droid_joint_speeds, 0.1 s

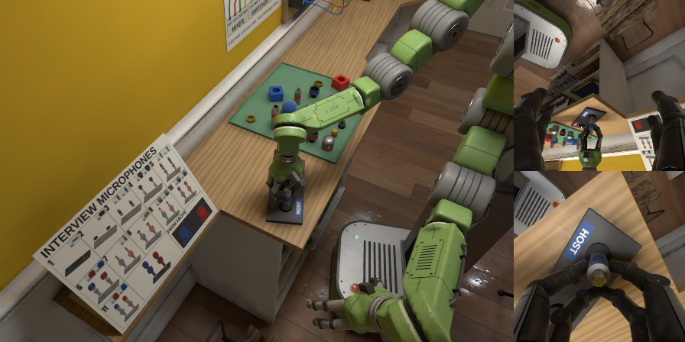R joints -41 35 4 48 147 105 147, 485 156 72, 1 1 -100, 76 65 1, 18, tips 19 -18 146, 18 17 146, -18 6 146, -18 -4 146. L joints 69 -7 58 50 134 162 -101, 304 503 181, 26 -43 -87, 85 52 0, 126, tips 18 74 147, 18 -74 147, -18 -74 147, -18 74 147. Torso joints 835. Base. Camera 435 830 946, 12 -64 -76, -98 -20 0

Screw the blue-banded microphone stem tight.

[0.00, -0.08, 0.02, 0.13, -0.04, 0.09, 0.68, 0.97, 0.000, 0.000, 0.000, 0.000, 0.000, 0.000, 0.000, 0.000, 0.000, 0.000, 0.000, 0.000, 0.00, 0.00, 0.00, 0.00, 0.00, 0.00, 0.00, 0.00, 0.000, 0.000, 0.000, 0.000, 0.000, 0.000, 0.000, 0.000, 0.000, 0.000, 0.000, 0.000, 0.000, 0.000, 0.000, 0.00]
